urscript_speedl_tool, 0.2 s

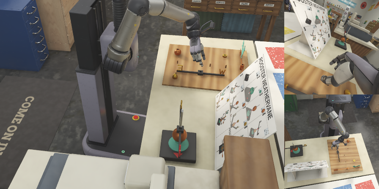R 278 872 1183, 41 90 -15, -33 -1 -94, 25, tips 13 13 104, 13 65 105, 6 36 62, -8 34 55. Base. Camera 1799, -1 67 74, 100 1 0

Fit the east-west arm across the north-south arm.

speedl(in_tool([-0.069, -0.120, 0.106, 0.18, -0.01, -0.39]), a=5)
rq_move(177)
set_thumb([0.000, 0.000, 0.000])
set_index([0.000, 0.000, 0.000])
set_middle([0.000, 0.000, 0.000])
set_ring([0.000, 0.000, 0.000])
set_base([0.000, 0.000, 0.00])
